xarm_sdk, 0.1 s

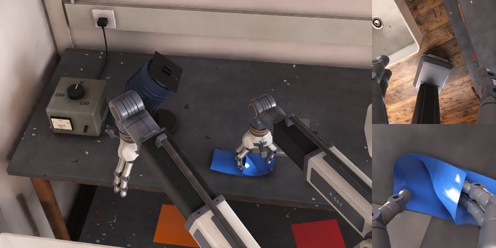R 601 -208 19, 2 6 -100, 42 91 6, 68, tips 0 -43 146, 12 42 146, -12 42 147. L 614 189 259, 0 0 -100, 28 -96 0, 126, tips 0 75 145, 12 -74 147, -12 -74 147. Camera -282 581 1453, 59 -36 -73, -57 -82 -6
right.set_servo_cartesian([601.0, -207.6, 18.6, 176.7, -0.4, 155.2])
right.set_gripper_position(461)
right.move_thumb(0.0, -43.3, 145.6)
right.move_index(11.5, 42.0, 146.5)
right.move_middle(-11.5, 42.4, 146.5)
left.set_servo_cartesian([614.5, 189.0, 258.9, 179.9, -0.1, 16.2])
left.set_gripper_position(850)
left.move_thumb(0.0, 75.1, 145.4)
left.move_index(11.5, -74.1, 146.5)
left.move_middle(-11.5, -74.1, 146.5)

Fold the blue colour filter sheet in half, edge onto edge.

right.set_servo_cartesian([600.2, -208.9, 17.4, 176.3, -0.4, 155.2])
right.set_gripper_position(345)
right.move_thumb(0.0, -31.3, 143.6)
right.move_index(11.5, 33.0, 145.5)
right.move_middle(-11.5, 33.4, 145.5)
left.set_servo_cartesian([614.6, 188.9, 258.7, 179.9, -0.1, 16.2])
